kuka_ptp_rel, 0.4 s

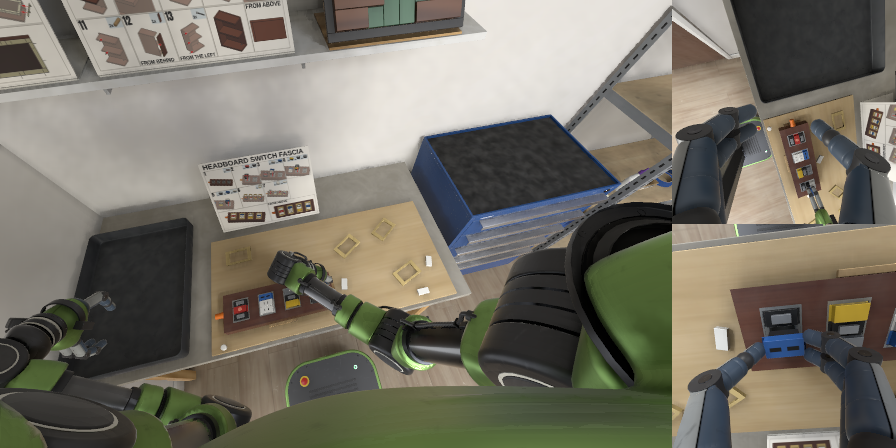R joints -41 7 77 -31 -110 -53, 397 -15 98, 0 0 -100, 0 100 0, 40, tips 0 -29 146, 12 29 146, -12 29 146. L joints 59 -6 139 45 -102 121, 336 465 380, 20 14 -97, 93 -33 14, 59, tips 0 39 145, 12 -38 147, -12 -38 146. Torso joints 840. Base. Head -14 59. Camera 98 -15 1010, 50 -12 -86, -24 -97 0

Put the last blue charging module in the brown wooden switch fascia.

R: PTP_REL {A1 0.49, A2 0.54, A3 -1.86, A4 0.36, A5 1.09, A6 0.03}
R: GRIP(25.4)
R: SET_thumb({thumb_x 0.0, thumb_y 1.4, thumb_z -0.1})
